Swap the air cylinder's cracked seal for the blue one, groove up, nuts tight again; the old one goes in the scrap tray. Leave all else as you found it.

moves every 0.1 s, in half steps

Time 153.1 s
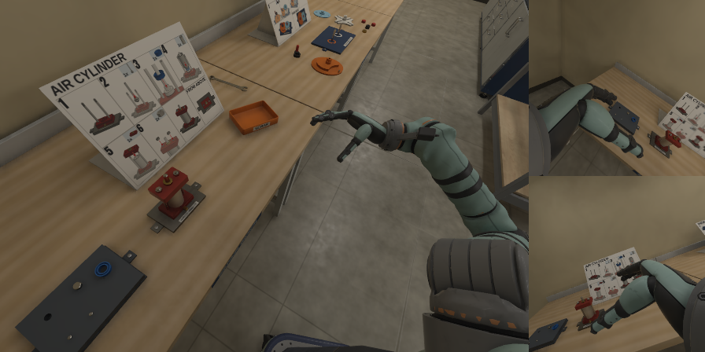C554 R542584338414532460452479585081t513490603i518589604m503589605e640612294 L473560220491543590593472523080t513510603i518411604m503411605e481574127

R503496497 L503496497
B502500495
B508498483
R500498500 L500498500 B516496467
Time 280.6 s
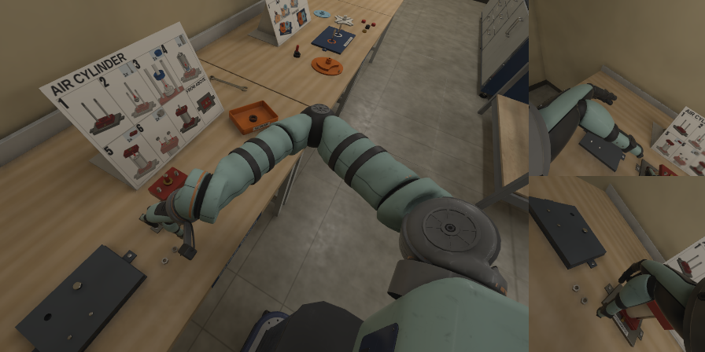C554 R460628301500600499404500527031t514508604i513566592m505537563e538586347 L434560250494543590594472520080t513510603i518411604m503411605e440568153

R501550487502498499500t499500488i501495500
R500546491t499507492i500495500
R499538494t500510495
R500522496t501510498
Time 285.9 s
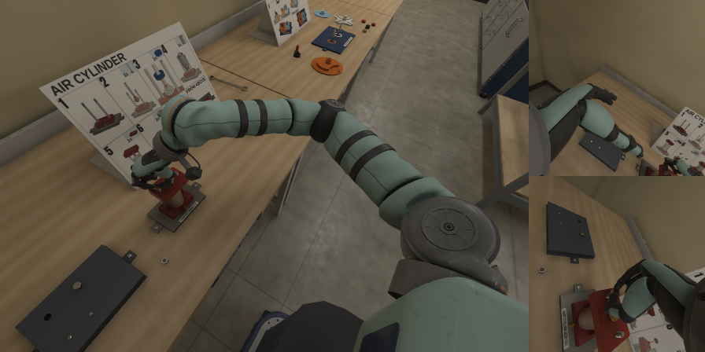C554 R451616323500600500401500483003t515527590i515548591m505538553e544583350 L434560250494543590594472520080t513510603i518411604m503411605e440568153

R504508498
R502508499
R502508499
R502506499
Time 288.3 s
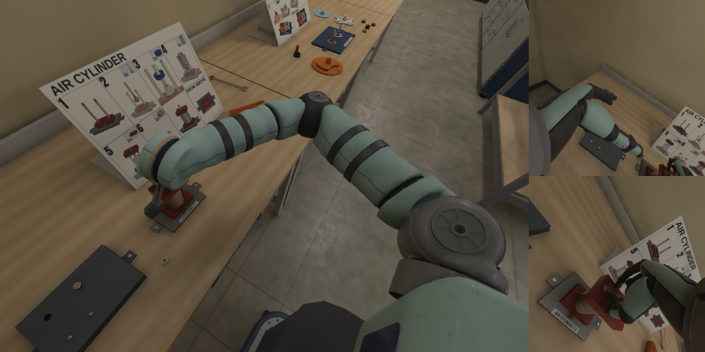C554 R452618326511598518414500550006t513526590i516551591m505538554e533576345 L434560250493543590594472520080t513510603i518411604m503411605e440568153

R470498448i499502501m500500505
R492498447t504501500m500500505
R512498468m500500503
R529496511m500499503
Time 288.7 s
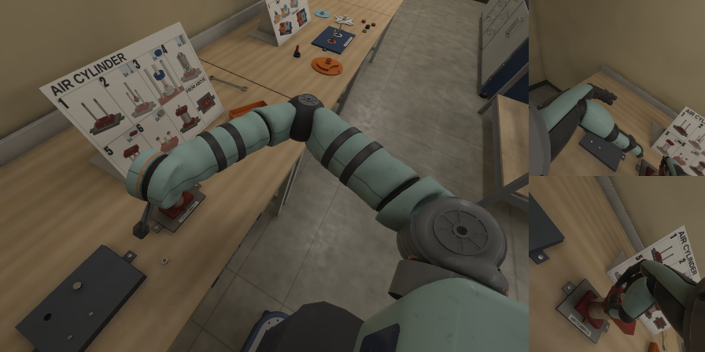C554 R451618318511598518413500550006t514526590i515552592m505537560e528576342 L434560250494543590594472520080t513510603i518411604m503411605e440568153

R536496546
R516496550m500500502
R495498544
R480498494i499499500
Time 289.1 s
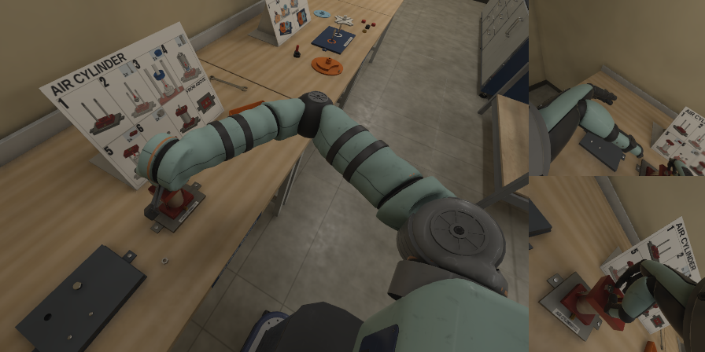C554 R453618326511598518413500550006t515526590i515553592m505537562e534576345 L434560250493543590594472520080t513510603i518411604m503411605e440568153

R470498452
R487498447
R512500468
R531498510
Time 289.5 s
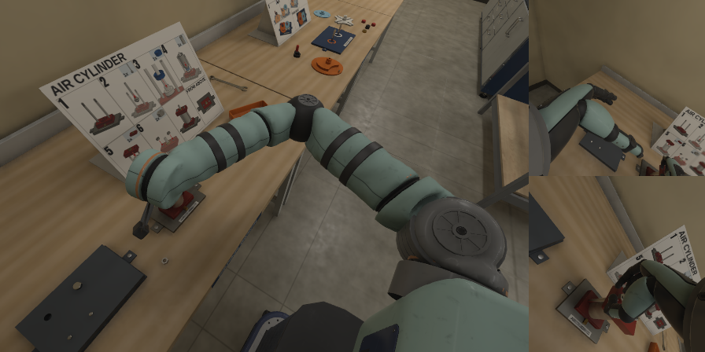C554 R451619318511598518414500550007t514526590i515553592m505537562e529576342 L434560250494543590594472520080t513510603i518411604m503411605e440568153

R536496546
R516496550
R493498534i500496499
R474496485
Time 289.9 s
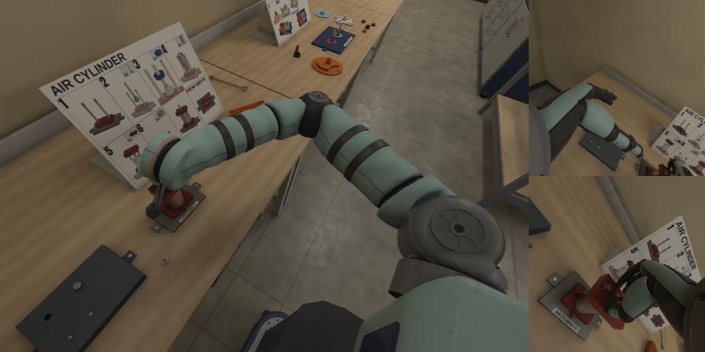C554 R453618327510598518413500550006t515526590i515553592m505537562e534576345 L435560250493543590594473520080t513510603i518411604m503411605e440568153

R468498447
R487498447
R514498472
R534496513
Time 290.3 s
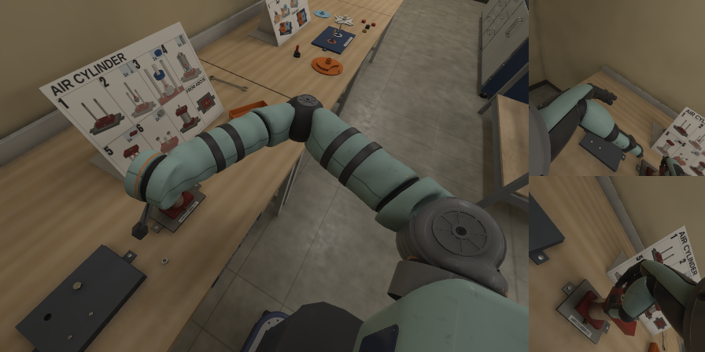C554 R450618318511598518414500550006t514526590i515553592m505537562e528576342 L434560250494543590594472520080t513510603i518411604m503411605e440568153

R538496547
R516498550
R495500548i499499500
R481498497i499499500
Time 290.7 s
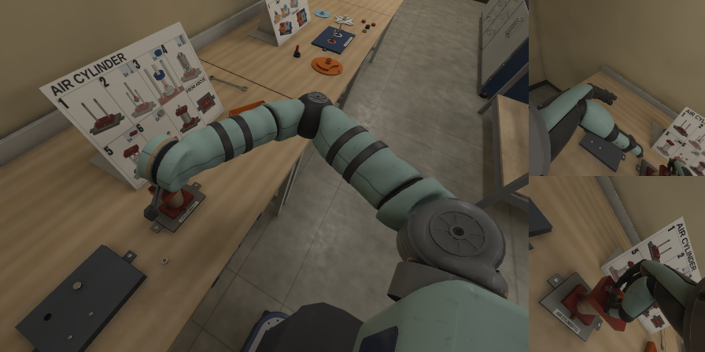C554 R452619326511598518414500550006t515526590i515553592m505537562e534576345 L434560250494543590594472520080t513510603i518411604m503411605e440568153

R473498453
R486496445
R511498466
R530498509
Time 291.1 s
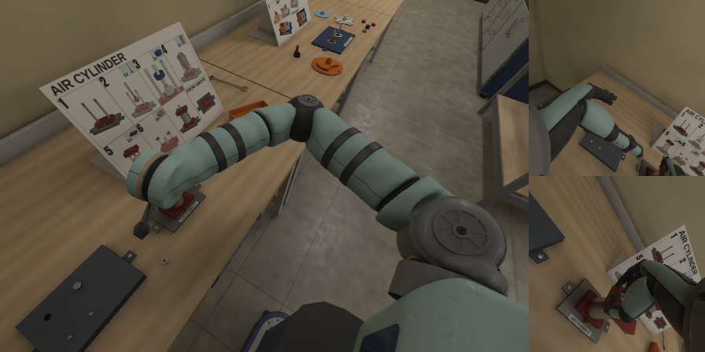C554 R452619318511598518413500550007t514526590i515553592m505537562e529576342 L434560249494543590594472520080t513510603i518411604m503411605e440568153

R536496546
R516496550
R495498548i499499500
R482498499
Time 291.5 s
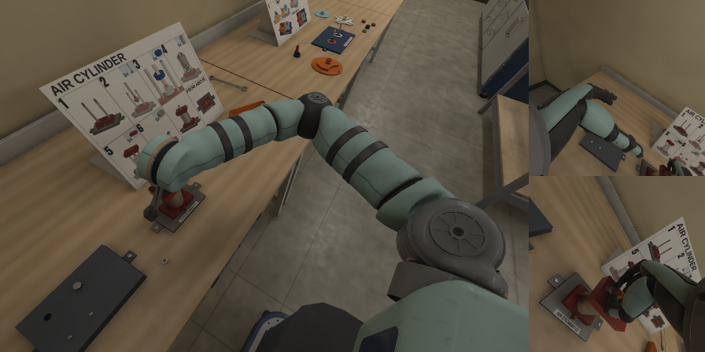C554 R452619326511598518414500550007t515526590i515553592m505537562e534576345 L435560250494543590594473520080t513510603i518411604m503411605e440568153

R473498453
R486496445
R511498466
R530498509
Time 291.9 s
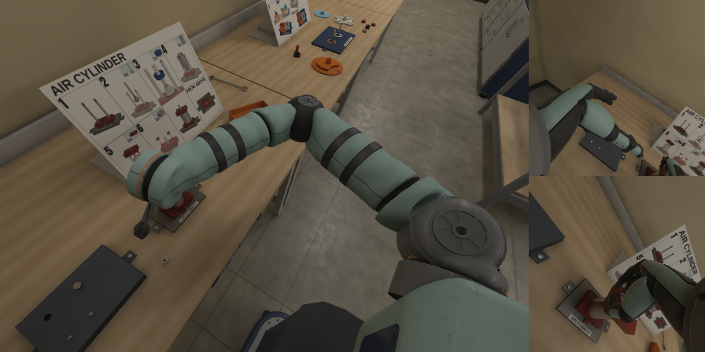C554 R452619318511598518413500550007t514526590i515553592m505537562e529576342 L434560249494543590594472520080t513510603i518411604m503411605e440568153

R536496546
R516496550
R494500536
R473498488
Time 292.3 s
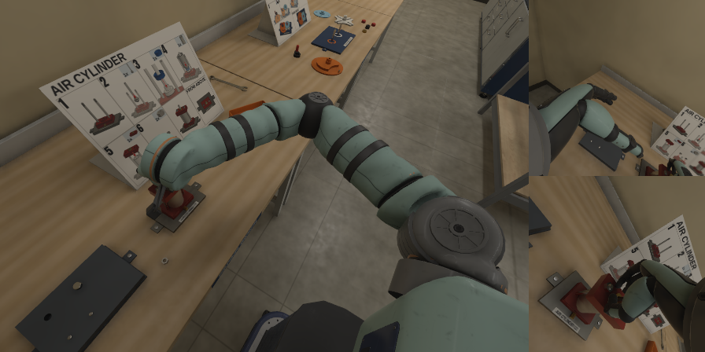C554 R453619327511598517414500550006t515526590i515553592m505537562e534577345 L435560250493543590594473520080t513510603i518411604m503411605e440568153

R468496447
R489496446t502501500
R513498470t504503499
R532498514t501501500
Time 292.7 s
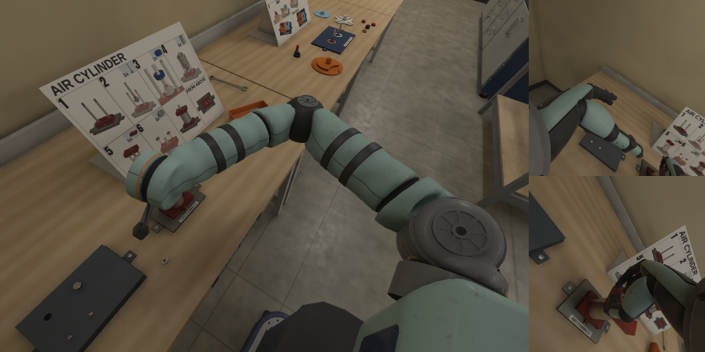C554 R451619318511598518413500550006t515526591i515553592m505537562e528576342 L434560249494543590594472520080t513510603i518411604m503411605e440568153

R536498546t500497500i499503500
R517496538
R500498515
R489496494
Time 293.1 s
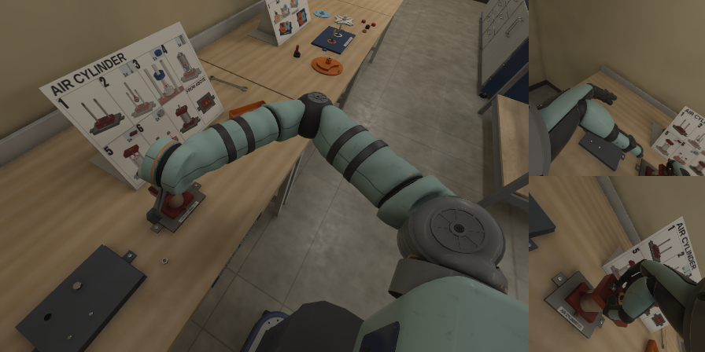C554 R454619324510598518414500550011t515523591i514556592m505537562e533576345 L435560250493543590594473520080t513510603i518411604m503411605e440568153

R489494485
R493494490
hold
hold
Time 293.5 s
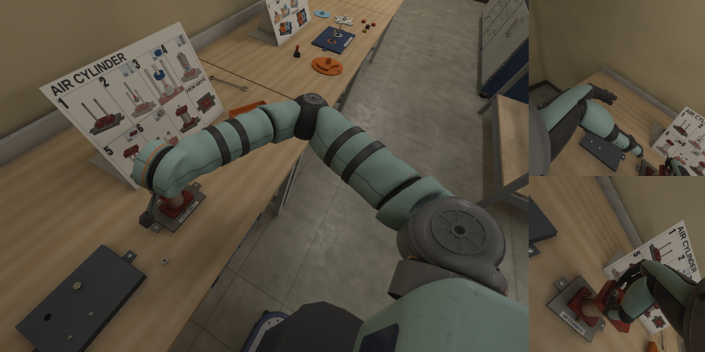C554 R452618323511598518414500550011t515523591i514556592m505537562e531576344 L434560250494543590594472520080t513510603i518411604m503411605e440568153

hold
hold
R506500504t500503500i500497500
R509502509t500502499i500498499
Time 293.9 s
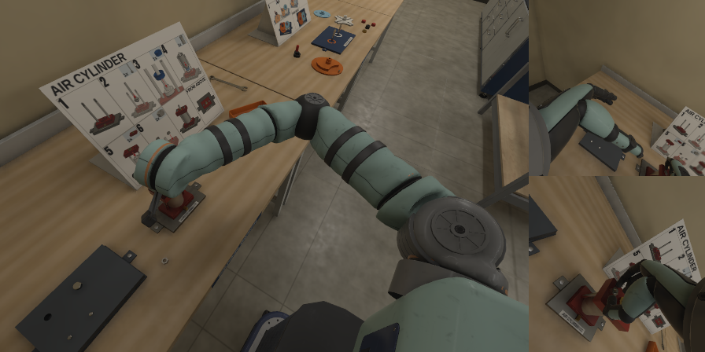C554 R453619323511598518413500550009t515524591i514555592m505537562e532576344 L434560250494543590594472520080t513510603i518411604m503411605e440568153

R510500513t500506498i501495498m500500499
R509496516t500499500i500499500m500500501
R502496514t500503499i500496499m500500499
R492498508t501506498i501493497m500500497
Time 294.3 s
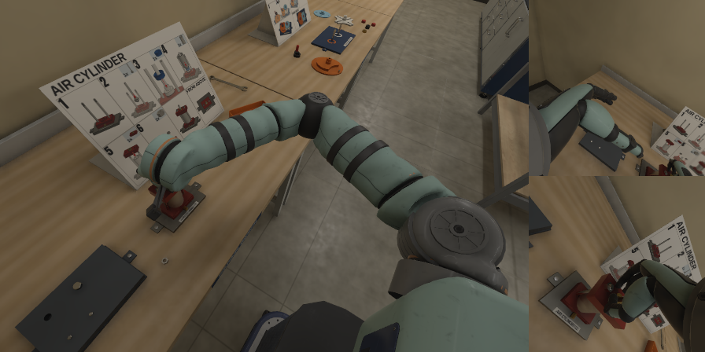C554 R453619327511598518414500550005t515527589i515552591m505537561e534577345 L434560250494543590594472520080t513510603i518411604m503411605e440568153

R480498478t500499500i500499500m500500501
R473496449i500503502m500500502
R489496446t503497501i499504502m500500502
R513496455t511499501
